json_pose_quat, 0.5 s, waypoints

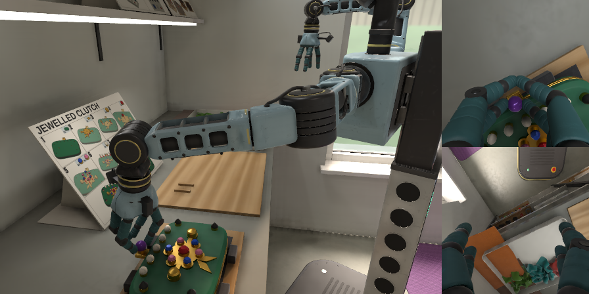R 365 -247 327, 0 0 -100, 0 100 0, 112, tips 19 -66 131, 19 66 131, -19 66 131, -19 -66 131. L 295 703 69, 14 0 -99, -6 -100 -1, 0, tips 19 6 130, 19 -4 131, -19 -16 131, -19 16 131. Base. Camera -167 1001 476, 58 -73 -36, -78 -62 0
{"right": {"position": [0.365, -0.247, 0.327], "rotation": [0.001, 0.000, -1.000, 0.000], "gripper": 0.112, "thumb": [0.019, -0.066, 0.131], "index": [0.019, 0.066, 0.131], "middle": [-0.019, 0.066, 0.131], "ring": [-0.019, -0.066, 0.131]}, "left": {"position": [0.295, 0.703, 0.069], "rotation": [0.002, -0.997, 0.031, -0.070], "gripper": 0.000, "thumb": [0.019, 0.006, 0.130], "index": [0.019, -0.004, 0.131], "middle": [-0.019, -0.016, 0.131], "ring": [-0.019, 0.016, 0.131]}, "base": [0.000, 0.000, 0.000]}

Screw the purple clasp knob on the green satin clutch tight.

{"right": {"position": [0.365, -0.248, 0.327], "rotation": [0.001, 0.000, -1.000, -0.001]}, "left": {"position": [0.294, 0.698, 0.069], "rotation": [-0.010, -0.980, 0.185, -0.070], "thumb": [0.019, -0.007, 0.124], "index": [0.019, 0.017, 0.118], "middle": [-0.019, 0.006, 0.121], "ring": [-0.019, -0.006, 0.121]}}
